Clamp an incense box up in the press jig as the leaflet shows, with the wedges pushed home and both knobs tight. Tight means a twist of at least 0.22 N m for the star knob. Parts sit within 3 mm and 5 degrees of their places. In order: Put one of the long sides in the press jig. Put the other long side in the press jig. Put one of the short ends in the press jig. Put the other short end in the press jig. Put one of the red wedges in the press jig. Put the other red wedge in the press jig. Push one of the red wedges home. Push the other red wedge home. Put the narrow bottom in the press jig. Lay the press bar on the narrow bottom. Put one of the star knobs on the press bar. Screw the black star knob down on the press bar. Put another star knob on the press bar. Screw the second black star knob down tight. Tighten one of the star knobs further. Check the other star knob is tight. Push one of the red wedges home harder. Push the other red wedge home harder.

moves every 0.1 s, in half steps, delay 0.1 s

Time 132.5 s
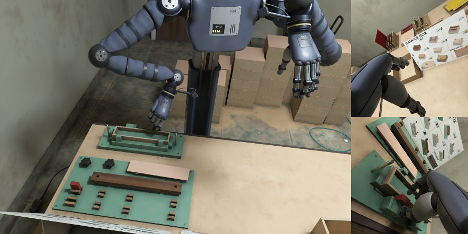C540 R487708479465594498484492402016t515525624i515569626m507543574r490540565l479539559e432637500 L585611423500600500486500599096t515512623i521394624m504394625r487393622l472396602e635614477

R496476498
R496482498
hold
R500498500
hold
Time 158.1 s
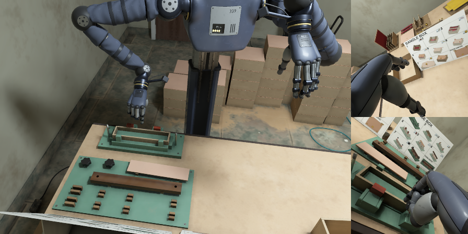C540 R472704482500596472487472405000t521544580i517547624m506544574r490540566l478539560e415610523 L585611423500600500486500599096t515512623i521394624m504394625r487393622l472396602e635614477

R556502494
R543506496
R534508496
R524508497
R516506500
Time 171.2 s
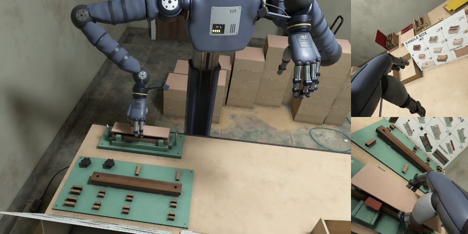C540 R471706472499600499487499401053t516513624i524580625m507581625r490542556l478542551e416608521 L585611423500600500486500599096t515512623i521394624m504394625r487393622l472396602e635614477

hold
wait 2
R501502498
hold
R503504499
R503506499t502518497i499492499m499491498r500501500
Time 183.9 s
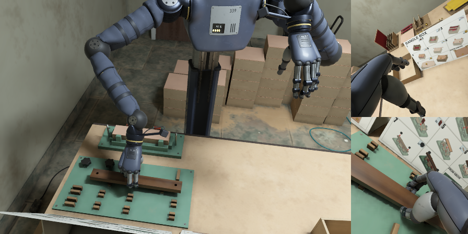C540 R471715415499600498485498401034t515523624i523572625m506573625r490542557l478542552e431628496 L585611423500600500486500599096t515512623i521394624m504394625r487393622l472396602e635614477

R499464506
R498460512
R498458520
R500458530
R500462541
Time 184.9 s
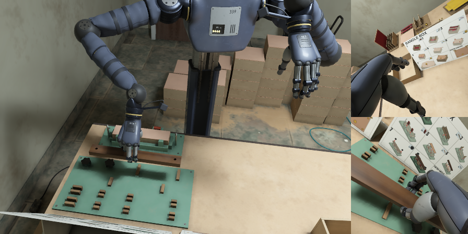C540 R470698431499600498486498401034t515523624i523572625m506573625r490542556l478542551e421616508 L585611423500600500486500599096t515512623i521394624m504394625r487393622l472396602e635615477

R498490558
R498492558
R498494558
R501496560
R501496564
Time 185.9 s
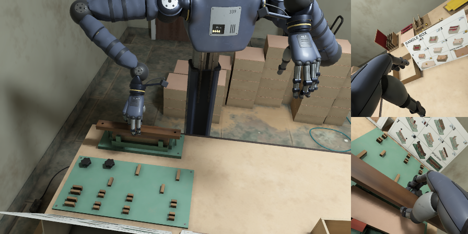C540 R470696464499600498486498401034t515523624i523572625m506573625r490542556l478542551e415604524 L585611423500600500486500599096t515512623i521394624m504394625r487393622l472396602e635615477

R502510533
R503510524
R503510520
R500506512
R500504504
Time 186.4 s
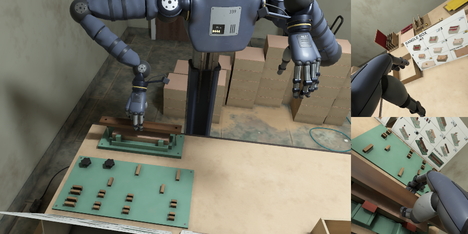C540 R471698472499600498486498401034t515523624i523572625m506573625r490542556l478542551e415604525 L585611423500600500486500599096t515512623i521394624m504394625r487393622l472396602e635615477

R501502503
hold
hold
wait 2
R501500498
hold
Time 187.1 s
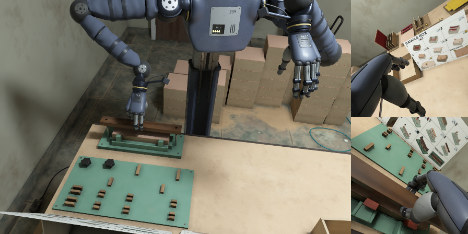C540 R471699473499600498486498401034t515523624i523572625m506573625r490542556l478542551e415604525 L585611423500600500486500599096t515512623i521394624m504394625r487393622l472396602e635615477

R501502498
R500502500501500498500t503531489i499484496r500501499l500500499
R500502500
hold
R500500500
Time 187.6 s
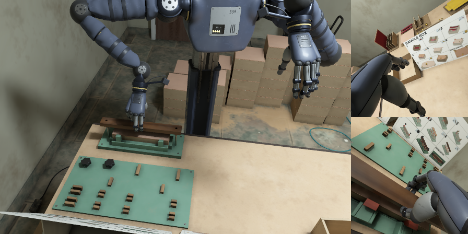C540 R471700472500600499486499401034t515524624i524572625m506573625r490543556l478542551e415604524 L585611423500600500486500599096t515512623i521394624m504394625r487393622l472396602e635615477

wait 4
R502500501
R502500501499502502500
R502500501
R502500501
hold
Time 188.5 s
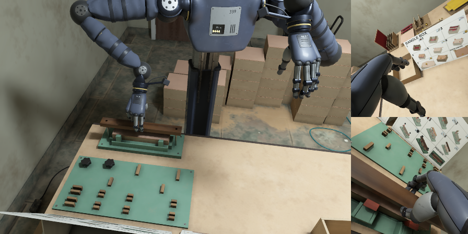C540 R471700472499600498485498401034t515524624i524572625m507573625r490543556l478542551e415605524 L585611423500600500486500599096t515512623i521394624m504394625r487393622l472396602e635615477

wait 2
R500500500
R500502500
hold
R502502501
R500502500
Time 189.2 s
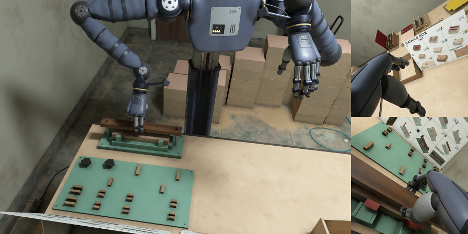C540 R471701472499600498485498401034t515524624i524572625m507573625r490543556l478542551e415605524 L585611423500600500486500599096t515512623i521394624m504394625r487393622l472396602e635615477

R500502500
R500502500t504531489m499486496
hold
R500502500
R500502500
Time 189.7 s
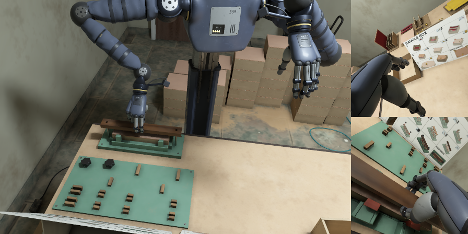C540 R471702472499600498485498401034t515524624i524572625m506573626r490543556l478542551e415606523 L585611423500600500486500599096t515512623i521394624m504394625r487393622l472396602e635615477

R500504500
R500504500
R502506501
R501506503
R499506502
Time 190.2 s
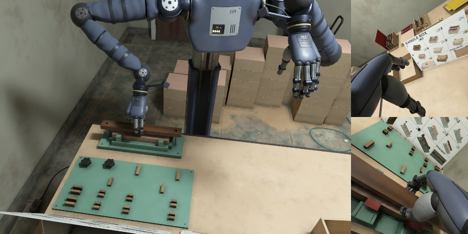C540 R471703472499600498485498401034t515524624i524572625m506573626r490543556l478542551e415607522 L585611423500600500486500599096t515512623i521394624m504394625r487393622l472396602e635615477

R500506500
R502506501
R501506503
R502504501
R502504501
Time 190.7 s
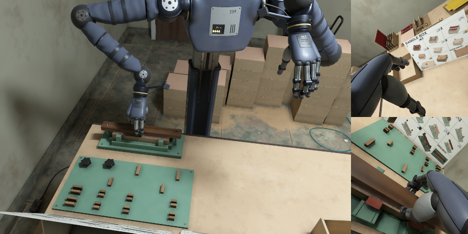C540 R471706473499600498485498401034t515524624i524572625m506573626r490543556l478542551e416608522 L585611423500600500486500599096t515512623i521394624m504394625r487393622l472396602e635615477

R500502500
R500502500
R500502500
R500502500
hold
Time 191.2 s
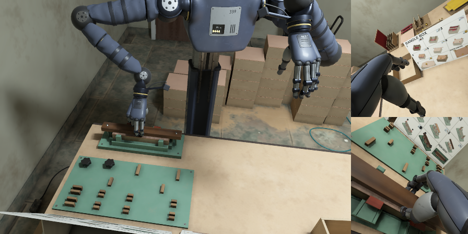C540 R471707472499600498485498401034t515524624i524572625m506573626r490543556l478542551e416609521 L585611423500600500486500599096t515512623i521394624m504394625r487393622l472396602e635615477

R500500500
R500502500
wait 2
R500502500t502516496i499492498m500492498
Rt500499500i500499500m500499500
Rt500498500i500501500m500501500
Rt500498500i500503500m500503500
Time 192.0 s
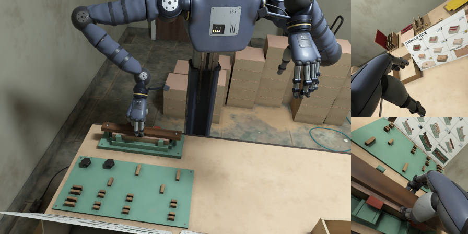C540 R471707472499600498485498401035t515523624i524573625m506573626r490543556l478542551e416610521 L585611423500600500486500599096t515512623i521394624m504394625r487393622l472396602e635615477

Rt500497500i500504500m500504500
Rt500491500i500508500m500508500r500499502l500499501
Rt500492500i500506500m500506500r500497503l501498505
Ri500503500m500503500r500498506l500499504
Rr500499504l501498504
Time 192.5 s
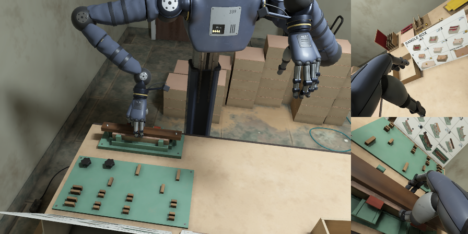C540 R471707472499600498485498401051t515515624i524581625m506581626r490542557l478541552e416610521 L585611423500600500486500599096t515512623i521394624m504394625r487393622l472396602e635615477

Rr500500503l501499504
Rr500501504l501499504
Rt500501500l500501503
R500498500r500500502l500500502
R500492500r500500502l500500501
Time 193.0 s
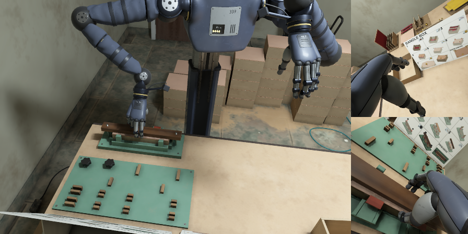C540 R471707472499600498485498401053t515513624i524581625m506581626r490541564l479539558e416610521 L585611423500600500486500599096t515512623i521394624m504394625r487393622l472396602e635615477

R500486500r500499501
R500482500r500499501
R500478500
R500476500
R500482500
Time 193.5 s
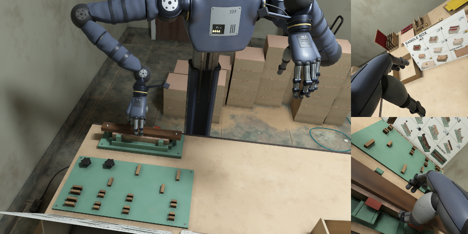C540 R471703472499600498485498401052t515513624i524581625m506581626r490540566l479539559e415607523 L585611423500600500486500599096t515512623i521394624m504394625r487393622l472396602e635615477

hold
R498498499
hold
hold
R497498496
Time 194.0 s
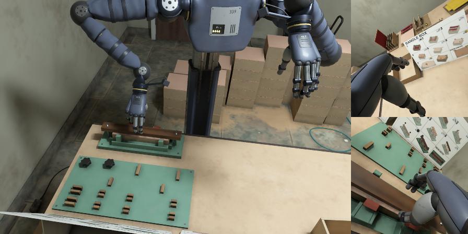C540 R471701472499600498485498401052t515513624i524581625m506581626r490540566l479539559e415605524 L585611423500600500486500599096t515512623i521394624m504394625r487393622l472396602e635615477

R493494492
R485490482
R477488471500498500500
R468490462
R461496455500498500500
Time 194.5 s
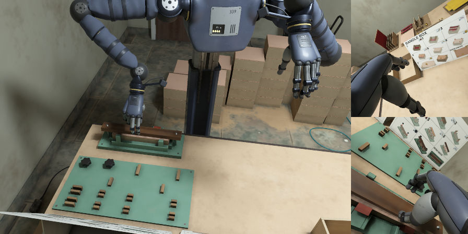C540 R468699468499600498486498401052t515513624i524581625m506581626r490540566l479539559e415603525 L585611423500600500486500599096t515512623i521394624m504394625r487393622l472396602e635615477

R456500451
R454502447500498500500
R453504444
R454506443500498500500
R456514444500498500500
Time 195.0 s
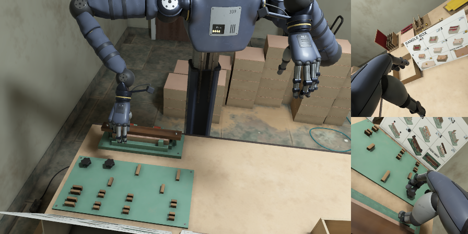C540 R456700455499600499487499401052t515513624i524581625m506581626r490540566l479539559e415602525 L585611423500600500486500599096t515512623i521394624m504394625r487393622l472396602e635615477

R459522446500498500500
R464534450500498500500
R469540458500498500500
R477538471500498500500
R485534482e507516479
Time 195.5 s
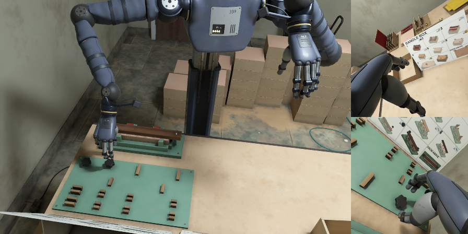C540 R445707441500600500489499401052t515513624i524581625m506581626r490540566l479539559e416608520 L585611423500600500486500599096t515512623i521394624m504394625r487393622l472396602e635615477

R490524490
R495512493
R496506498
hold
hold
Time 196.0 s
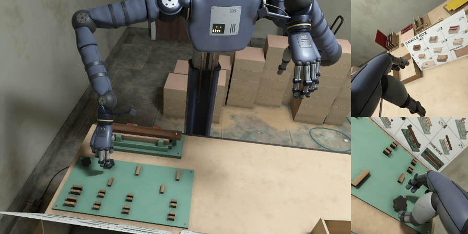C540 R442713438500600499490499401052t515513624i524581625m506581626r490540566l479539559e417611516 L585611423500600500486500599096t515512623i521394624m504394625r487393622l472396602e635614477

hold
Rt500499500i499501500m500498499
Rt500494501i498507501m499489495
Rt500485501i495516501m499471479
Rt500478499i494520499m500465460
Rt500480498i494517497m500475456
Ri495510497m501490473
